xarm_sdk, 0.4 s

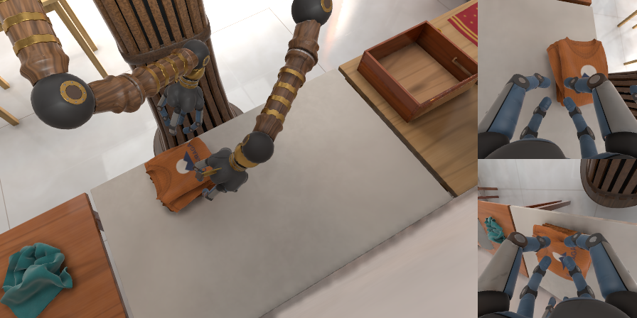R 310 -71 936, 16 -48 -87, 60 74 -30, 45, tips 0 -32 179, 32 0 179, 0 32 179, -32 0 179. L 555 -32 926, -19 -53 -83, -58 -62 53, 45, tips 0 32 179, 32 0 179, 0 -32 179, -32 0 179. Base. Camera 944 -10 1855, -42 9 -90, 36 93 -7
right.set_servo_cartesian([309.9, -70.9, 935.8, -161.1, 23.8, 148.6])
right.set_gripper_position(196)
right.move_thumb(0.0, -32.4, 178.9)
right.move_index(32.2, 0.1, 179.1)
right.move_middle(-0.1, 32.3, 178.7)
right.move_ring(-32.2, -0.2, 178.5)
left.set_servo_cartesian([554.5, -32.5, 925.7, 147.2, -10.7, -36.2])
left.set_gripper_position(194)
left.move_thumb(0.0, 32.3, 178.9)
left.move_index(32.2, 0.3, 179.3)
left.move_middle(-0.2, -32.0, 178.9)
left.move_ring(-32.3, -0.1, 178.8)
base.move(0.0, 0.0, 0.0)

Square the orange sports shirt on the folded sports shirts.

right.set_servo_cartesian([303.0, -118.7, 948.2, -167.3, 18.0, 145.9])
right.set_gripper_position(197)
right.move_thumb(0.0, -32.5, 178.9)
right.move_index(32.6, 0.1, 179.2)
right.move_middle(-0.1, 31.9, 178.8)
right.move_ring(-32.5, -0.2, 178.7)
left.set_servo_cartesian([576.7, -80.1, 935.4, 150.9, -2.6, -38.2])
left.set_gripper_position(193)
left.move_thumb(0.0, 32.4, 178.9)
left.move_index(32.3, 0.3, 179.3)
left.move_middle(-0.2, -31.8, 178.9)
left.move_ring(-32.4, -0.1, 178.7)
base.move(0.0, -0.1, 0.0)
